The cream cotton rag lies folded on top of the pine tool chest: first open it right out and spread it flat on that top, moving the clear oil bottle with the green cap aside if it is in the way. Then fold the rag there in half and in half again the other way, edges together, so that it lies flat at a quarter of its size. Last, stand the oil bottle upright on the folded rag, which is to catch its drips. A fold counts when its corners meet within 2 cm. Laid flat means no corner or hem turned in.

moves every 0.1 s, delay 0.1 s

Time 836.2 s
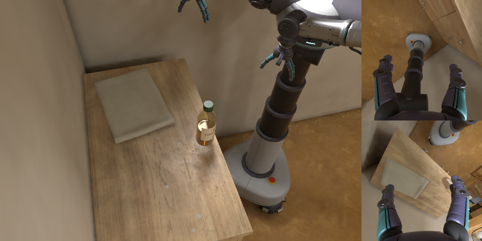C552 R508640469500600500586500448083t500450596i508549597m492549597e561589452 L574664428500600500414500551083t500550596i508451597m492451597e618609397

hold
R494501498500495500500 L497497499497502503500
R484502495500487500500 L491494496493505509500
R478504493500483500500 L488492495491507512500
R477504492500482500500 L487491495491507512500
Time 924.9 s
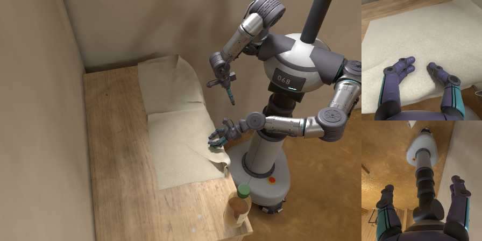C552 R544714454530595507476500597083t500450596i508550597m492549597e565632461 L526723403416553490501520598019t500516596i508485597m492485596e614687393

R473467507499501505500
R467476504499500506500
R461486502498500507500e484501498
R456495500498500507500e479508487 Lm500500501
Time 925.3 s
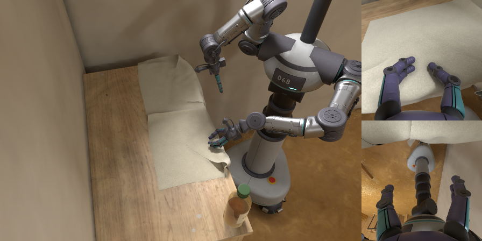C552 R530701456521598505476500597083t500450596i508550597m492549597e567629467 L526723403416553490501521598019t500516596i508485597m492485596e614687393

R453501499498500507500e475513482
R451503499498500508500e473515483 Lt500502501
R451503499498500508500e472515486
R453503499499500508500e472516489
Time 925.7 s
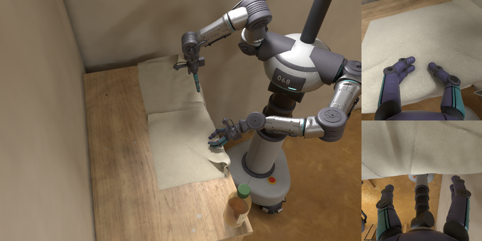C552 R509702456510599502477501597083t500450596i508550597m492549597e556634461 L526723403416553490501521598019t500516596i508485597m492485597e615688393

R455505498499500507500e471516495
R458508497498500506500e470516498
R462513497499500504500e471521495 Lt500502500
R467518496e472524495
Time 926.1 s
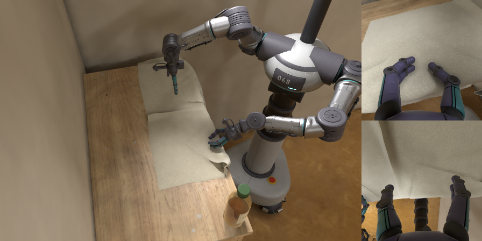C552 R489704455501600500477500597083t500450596i508550597m492549597e543641458 L526723403416553490501521598019t500516596i508485597m492485597e615687393

R470521495e472525499 Lm500500499
R471521495499500501500e473526501
R477517496e479522503
R489509499
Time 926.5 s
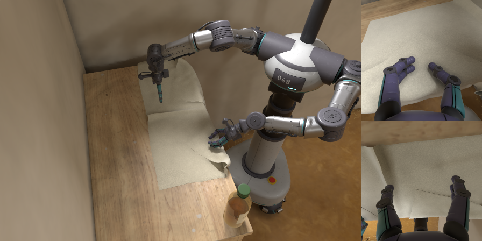C552 R476714453500600500476500597083t500450596i508550597m492549597e530652457 L526723403416553490501521598020t500516596i508485597m492485596e614687393

R498502500
hold
hold
R499510502
R498520504501499499500 Lm500500501
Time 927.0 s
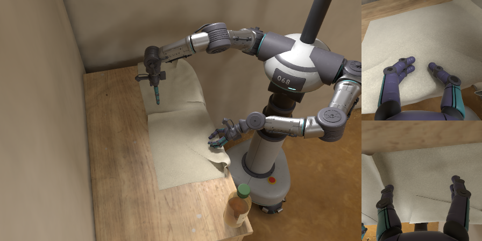C552 R474715453499600499476500597083t500450596i508550597m492549597e528655457 L526723403416553490501520598020t500516596i508485597m492485596e614688393

R498520503
R499515501500500500500
R500508501 Lt500503501
hold
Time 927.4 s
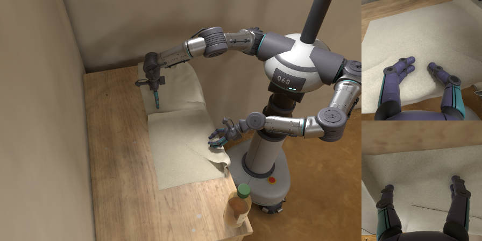C552 R474723454500600500476500597083t500450596i508550597m492549597e525659457 L526723402416553490501520598020t500516596i508485597m492485597e615688393

hold
R492500504i500499500 L493501503499501501500t500502501
R483500508t500501501 L486502505499502503500
R479501510500499500500 L483502506500502504500
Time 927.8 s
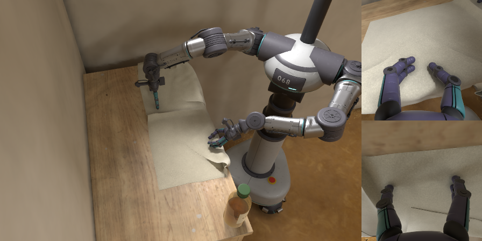C552 R473723455500600500476500597083t500450596i508549596m492550597e524660458 L525723403415552490502521598020t500516596i508485597m492485597e614688394

R479501509 L483501506500502504500
R479501509m500499500 L483502506499502503500
R479501510500498501500i500501501 L483502506499502503500
R478500510499494505500 L484502506500503504500t500503501m500501499
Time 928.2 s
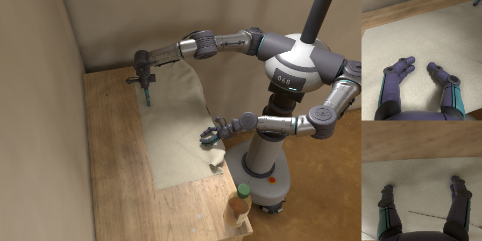C552 R463723459500600500475500597083t500449596i508549596m492549597e517667464 L518723405412547493503522598019t500516596i508485597m492484597e609690398

R477500509498492509500t500503501 L483502506500503504500
R478500509497494511500i500499500 L483501506499502504500
R479501510497497511500 L483501506499502504500t500504501
R480501510497499511500m500501500 L483502506500502504500
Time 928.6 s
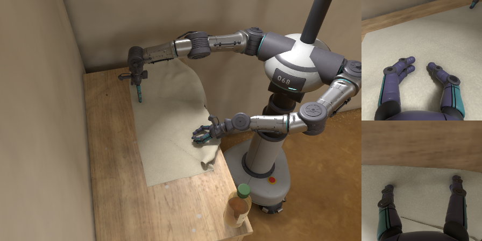C552 R454723463489599497466499594083t500450596i508550597m492549597e513672470 L511723408409542496506522597019t500515596i508485597m492485596e603692403

R482500509497499510500 L484502506500502503500
R489500505498500506500t500503501 L490502504
R496501502m500500501 L496501501m500500501
Lt500505501
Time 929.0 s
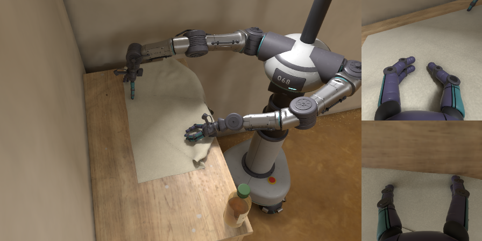C552 R447723467476597493465498594083t500450596i508550597m492550596e512673473 L505723410407538498507523597019t500515596i508485597m492485596e598692409

Rm500499501
hold
Rm500498500 Lm500499500
hold
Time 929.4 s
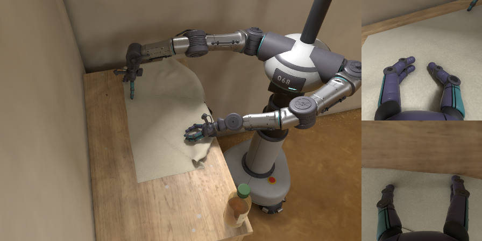C552 R446723467475597493466498594083t500451596i508550597m492550597e512673473 L505723410407538498507523597019t500516596i508485597m492485597e598692409

Rm500498500
Rt500501501
Rm500498501
Lt500505501
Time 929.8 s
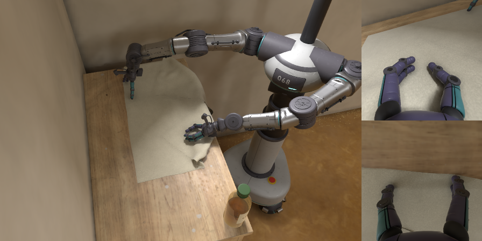C552 R446723467475597493466498594083t500450596i508550597m492550596e512673473 L505723410407538498507523597019t500516596i508485597m492485597e598692409

R500498499t500502500i500498500m500496501 L500498501
R500486499t500505500i500494500m500493500 L506485502e507497489
R501474498500499500500t500508500i500491500m500491500 L513472501
R505473494501496500500t500510499i500490499m500491499 L521468498500499499500t500498500
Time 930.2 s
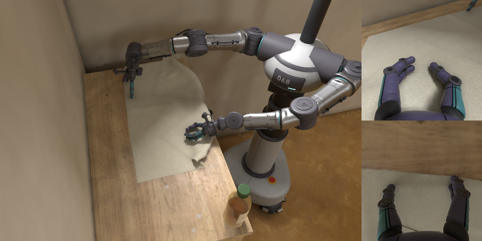C552 R446720467476597493465498594082t500453597i508547597m492546597e512671473 L506720410408538498507523597023t500519597i508485597m492484597e600692407

R509479489502493499500t500509499i500490499m500490499 L527471494500498497500t500496499
R515487481502489498500t500508500i500490500m500490500 L533475488501496494500
R521493474502486497500t500506500i500489500m500489500 L539479484501495493500
R523497471503484497500t500505500i500489500m500489500 L542481482501495492500
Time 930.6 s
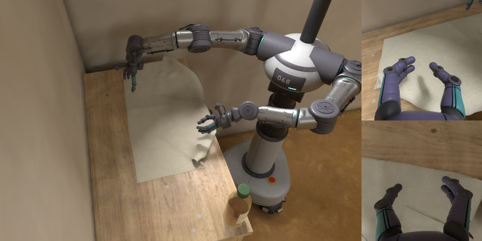C552 R450711462478597492456497590059t500464596i508534596m492534597e515665470 L518708407410542495505522597021t500517596i508485597m492484597e610682397

R524499469504483497500t500506500i500495500m500495500 L542481481501494491500e535474485
R525500469504483496500t500507500i500495500m500495500 L542481481501494491500e535476489
R525500469503483496500t500508500i500496500 L542481481501495492500e536478492
R524499469503483496500t500503499i500494499m500494499 L541483479501494492500
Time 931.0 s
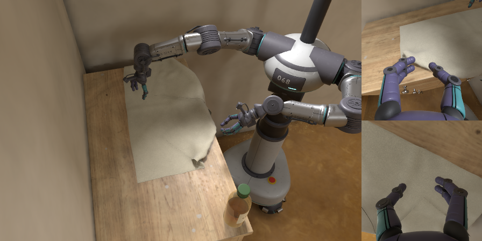C552 R461711448485599493434495575043t500471596i508525597m492525597e521660461 L536699399416554488499520598020t500516596i508485597m492484597e626670389

R524499469503483497500t500517495i500483496m500483496 L540485476502494492500
R525500469503482497500t500502500i500500501m500500501 L538488471502494493500
R525500469503482496500i500504501m500504501 L536491468501493494500
R524500469503483496500 L535493466502492495500
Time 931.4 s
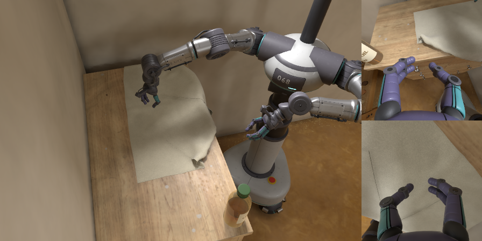C552 R472711434492599495416496555020t500483594i508514595m492514595e527659455 L554693388425563482492518598020t500516596i508485597m492484597e642663388

R524500469503483497500 L535493465502492495500
R524501469503483497500 L535493465502493495500
R523503471503484497500 L534493465502493495500
R521507473502485499500 L534493465501493495500
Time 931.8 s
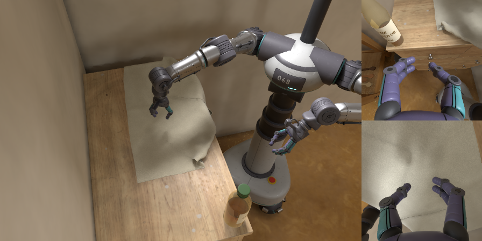C552 R483711420498600498405498530033t500477596i508521597m492521597e531662449 L570690372432569476482516597020t500516596i508485597m492484597e655663388

R520510475501485500500 L535493465501492495500
R520512477501486501500 L535494465502492495500
R517512480500488501500 L531494468502493496500
R510507489500493500500 L518496481
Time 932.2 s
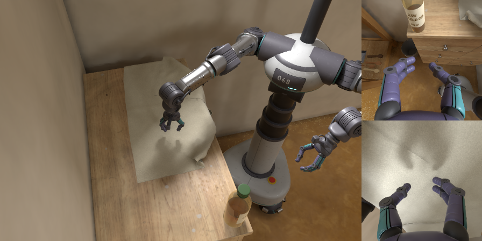C552 R492715409498600501400498508033t500477596i508522597m492521597e535667444 L586687356441575471473516595020t500516596i508485597m492484597e662664389

R503502497 L505498495500499499500
hold
L500500501
R498501502
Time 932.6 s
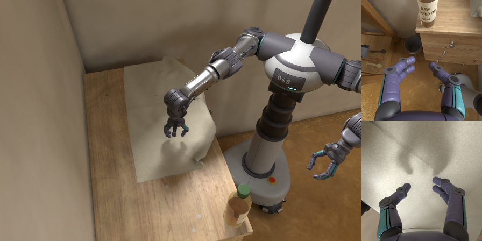C552 R494717406498600501400498501033t500477596i508522597m492521597e536669443 L590686352443576469470515594020t500516596i508485597m492484597e663664390

R493506508499497500500
R490511512499495500500
R494512509
R498511504
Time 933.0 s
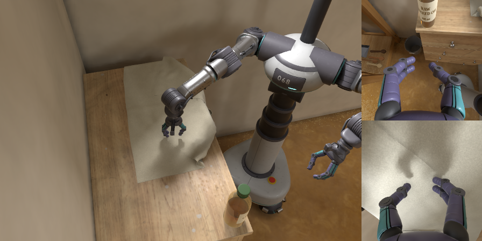C552 R492720408498600500400498498033t500477596i508522597m492521597e535668444 L591686352443576469470515594020t500516596i508485597m492484597e663664390

R500507500
R500502500
hold
hold
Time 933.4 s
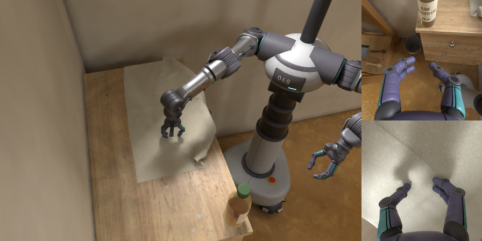C552 R491723409498600500400498497033t500477596i508522597m492522597e535669443 L591686352443576469470515594020t500516596i508485597m492484597e663664390

Rt500502500i500498500m500498500
Rt500505500i500495500m500495500
hold
Rt500505500i500495500m500495500
Rt500505500i500495500m500495500
Rt500505500i500495500m500495500
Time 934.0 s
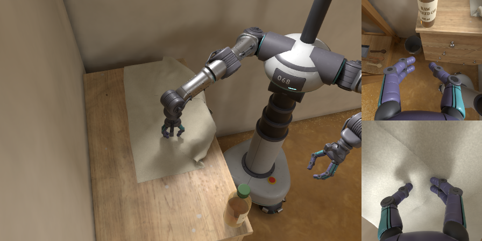C552 R491723409498600500400498497026t500481596i508518597m492517597e535669443 L591686352443576469470515594020t500516596i508485597m492484597e663664390

Rt500506500i500495500m500495500
Rt500506500i500495500m500495500
Rt500506500i500495500m500495500
Rt500506500i500495500m500495500
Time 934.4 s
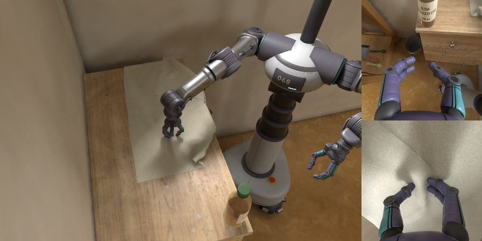C552 R492723409498600500400498497017t500485597i508513597m492512597e535669443 L591686352443576469470515594020t500516596i508485597m492484597e663664390

Rt500506500i500495500m500495500
Rt500507499i500494500m500494500
Rt500507499i500494500m500494500
Rt500507499i500494499m500493499
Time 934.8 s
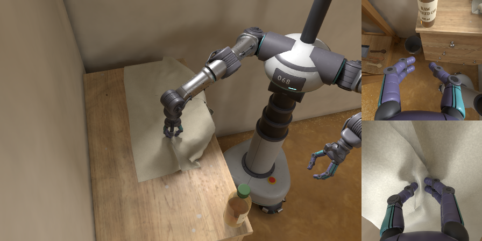C552 R492722409498600500400498497008t500489597i508508597m492508597e535669443 L591686352443576469470515594020t500516596i508485597m492484597e663664390

Rt500507499i500493499m500493499
Rt500502499i500493499m500492499
Ri500492499m500497499
Rt500506498i500496498m500495498
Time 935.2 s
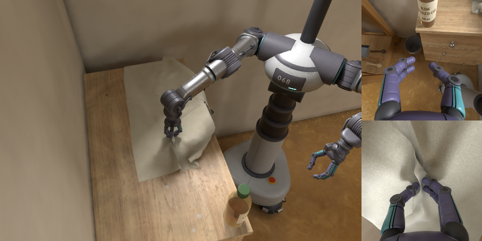C552 R491722409498600500400498497004t500491598i508505598m492506598e535669443 L591686352443576469470515594020t500516596i508485597m492484597e663664390

Rt500518491i500488493m500487493
Rt500528482i500481487m500479487
Rt500531476i500476483m500474483
hold
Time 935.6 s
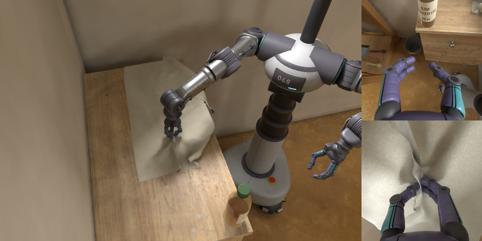C552 R491722409498600500400498497000t500493596i508503597m492504597e535669443 L591686352443576469470515594020t500516596i508485597m492484597e663665390

Rm500476484
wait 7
R501500500
R507492500
R513483499
R515479499
R513481500
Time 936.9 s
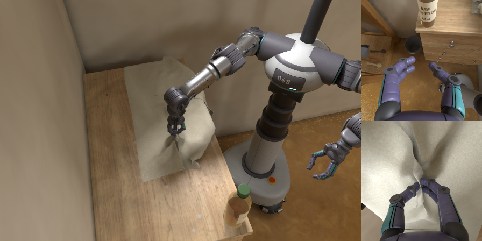C552 R495718409498600500400498497000t500493596i508503597m492504597e538665443 L591686352443576469470515594020t500516596i508485597m492484597e663665390

R508489500
hold
hold
hold
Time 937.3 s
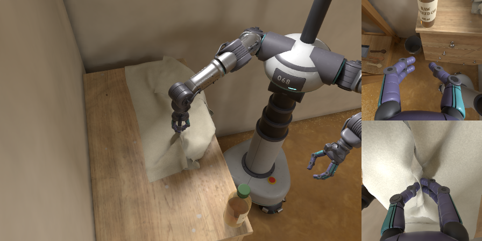C552 R498714409498600500400498497000t500493596i508503597m492504597e542661443 L590686352443576469470515594020t500516596i508485597m492484597e663664390

hold
R494503501
R489507501
R487509501
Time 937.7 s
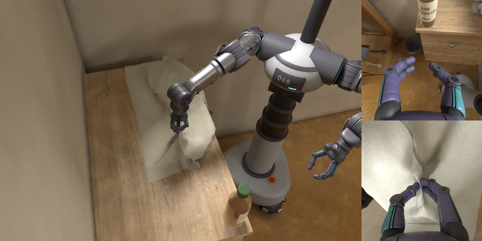C552 R496715409498600500400498497000t500493596i508503597m492504597e541661443 L591686352443576469470515594020t500516596i508485597m492484597e663664390

R487509501500499500500
R488508500
R488507500
R493505501
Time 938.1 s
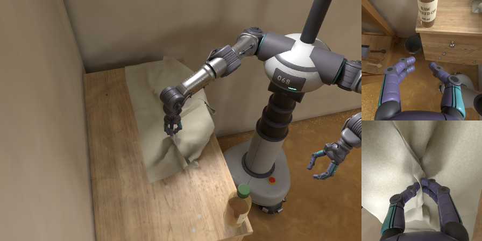C552 R491719409498600500400498496000t500493596i508503597m492504597e535668444 L590686352443576469470515594020t500516596i508485597m492484597e663664390

hold
R500500500
hold
hold
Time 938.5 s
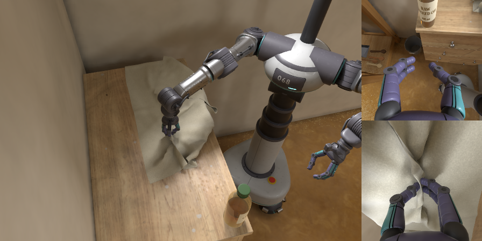C552 R489720409498600500400498496000t500493596i508503597m492504597e533670445 L591686352443576469470515594020t500516596i508485597m492484597e663664390

hold
Rt500527479i500479486m500478486
Rt500515490i500492494m500491494
Rt500495498i500510499m500508499
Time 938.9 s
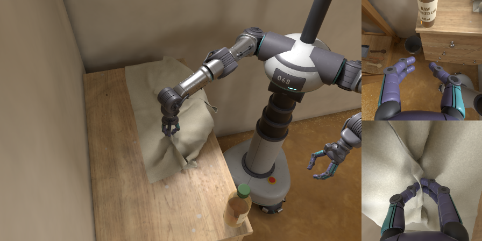C552 R489720409498600500400498496000t500493596i508503597m492504597e533670445 L590686352443576469470515594020t500516596i508485597m492484597e663664390

Rt500486500i500517500m500516500
Rt500484500i500518500m500517500
Rt500489501i500512501m500511501
Rt500496500i500505500m500504500
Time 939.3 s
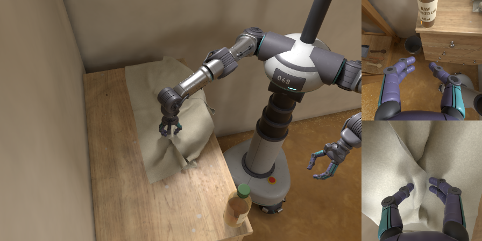C552 R489720409498600500400498496027t500480596i508518596m492518597e533670445 L590686352443576469470515594020t500516596i508485597m492484597e663664390

Ri500501500
hold
Ri500499500
hold
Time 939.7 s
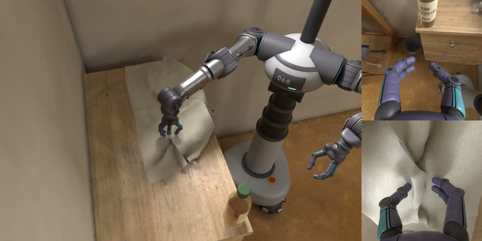C552 R489720409498600500400498496031t500478596i508521597m492520597e533670445 L590686352443576469470515594020t500516596i508485597m492484597e663664390

hold
R501496500
R503490500
R505485500
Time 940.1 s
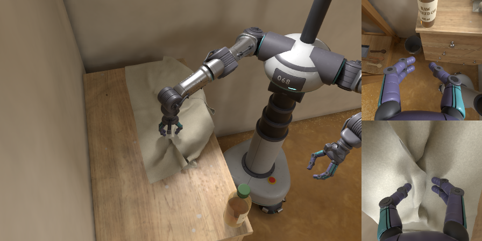C552 R490718409498600500400498496031t500478596i508520597m492520597e533669445 L590686352443576469470515594020t500516596i508485597m492484597e663664390

R505483500
R504487501
R502494501
hold
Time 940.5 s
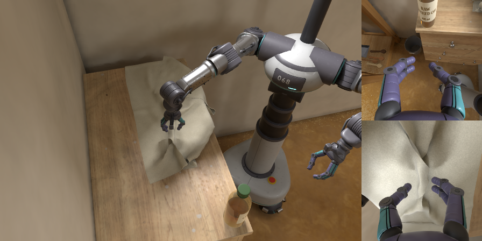C552 R492713409498600500400498496031t500478596i508520597m492520597e535666445 L590686352443576469470515594020t500516596i508485597m492484597e663664390

hold
R500499500500501499500
R501500500500504499500t500502500i500499500m500499500
R503501500500510500500t500504499i500497499m500496499
R504501500500515501500t500500501i500499500m500499500
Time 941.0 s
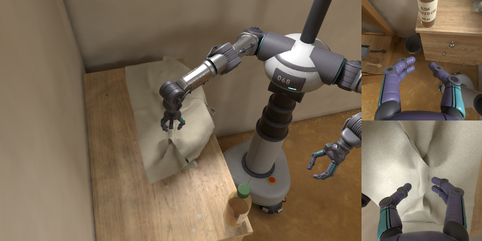C552 R492713409499600500400499499030t500479596i508520597m492520597e535666445 L590686352443576469470515594020t500516596i508485597m492484597e663664390

R505502500500518500500t500502500i500498500m500498500
R505502500500518500500t500500501i500500501m500501500
R505502501500518500500
R505502501500518500500m500501500
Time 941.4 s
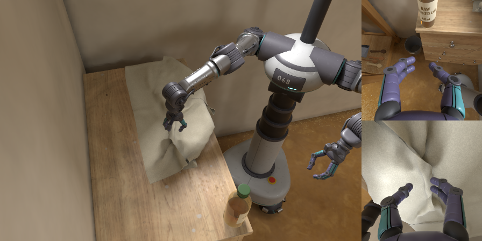C552 R494714409498600500403498524026t500481596i508518597m492518597e538664443 L590686352443576469470515594020t500516596i508485597m492484597e663664390

R505502500500518500500
R505502500500518500500
R505502500501518500500
R505501500500518500500
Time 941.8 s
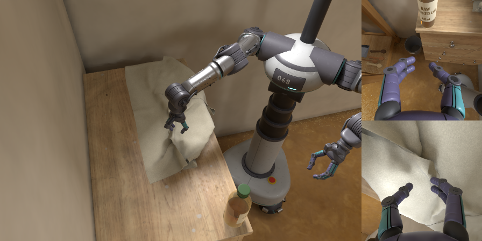C552 R496715409499600501414499550027t500481597i508518597m492519596e541664442 L590686352443576469470515594020t500516596i508485597m492484597e663664390

R505502500500518500500
R505502501500518500500
R505502501500518500500
R505502500500518500500
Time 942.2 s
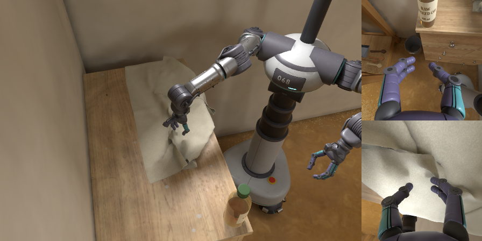C552 R498716409499600501431498572027t500481597i508518597m492519596e543664441 L590686352443576469470515594020t500516596i508485597m492484597e663664390

R505502500500518500500
R505502500500518500500
R505502501500518500500
R505502500500518500500
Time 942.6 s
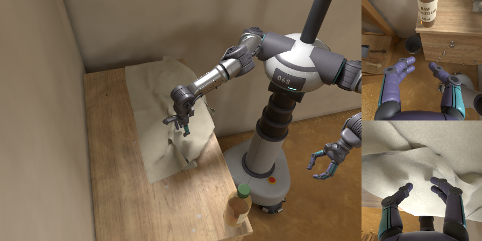C552 R500717409499600502454498589027t500481597i508518597m492519596e546664440 L590686352443576469470515594020t500516596i508485597m492484597e663664390

R505501500500518500500
R504501500500515500500
R502501501500508500500
hold
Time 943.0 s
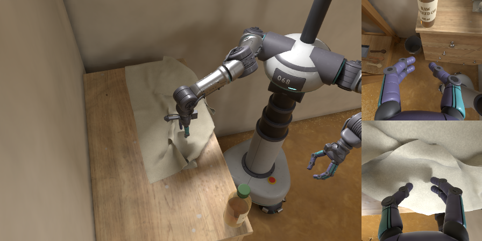C552 R502717409500600502478498598027t500481597i508518597m492519596e548664439 L590686352443576469470515594020t500516596i508485597m492484597e663664390

hold
R500505500500499500500
R500511500
R500512500501499500500
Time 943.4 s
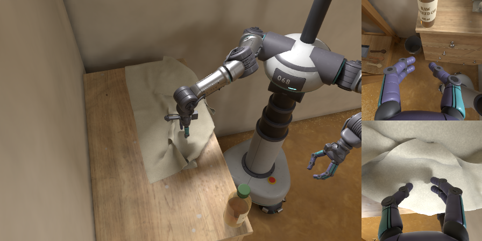C552 R502719409500600502480498598027t500481597i508518597m492519596e548664438 L591686352443576469470515594020t500516596i508485597m492484597e663664390

R500509500
R500505500
hold
Rt500500499
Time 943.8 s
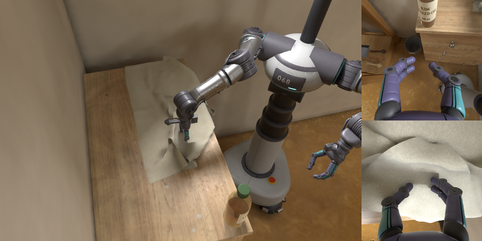C552 R502723409500600502479498598027t500481596i508518597m492519596e548666438 L591686352443576469470515594020t500516596i508485597m492484597e663664390

hold
Rt500502500i500497500m500499501
Rt500504500i500494499m500495500
Ri500494500
Rt500505500i500494500m500494500
Rt500505500i500495500m500495500
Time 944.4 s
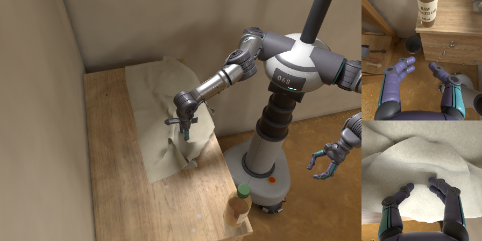C552 R502723409500600502479498598021t500483596i508514597m492516597e548666438 L591686352443576469470515594020t500516596i508485597m492484597e663664390

Rt500505500i500494500m500495500
Rt500505500i500494500m500495500
Rt500505500i500494500m500495500
Rt500505500i500494500m500495500
